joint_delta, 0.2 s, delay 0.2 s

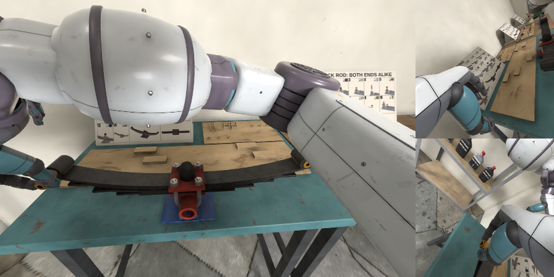R joints 134 3 -77 110 74 -76 18, 524 313 149, 31 -11 -95, 9 99 -9, 8, tips 22 37 154, 24 77 155, 9 54 93. L joints -20 98 70 94 129 -62 -43, 711 493 185, 17 -20 -97, -63 73 -26, 57, tips 21 -19 153, 30 -97 155, 6 -96 155. Torso joints 266. Base. Head -4 31. Camera 272 -6 388, 85 -6 -52, -7 -100 0

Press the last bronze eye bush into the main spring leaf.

R500500500500500500500492t500508498i501491498m500500498 L500500500500500500500499t500500500i500500500m500500500 B500500500
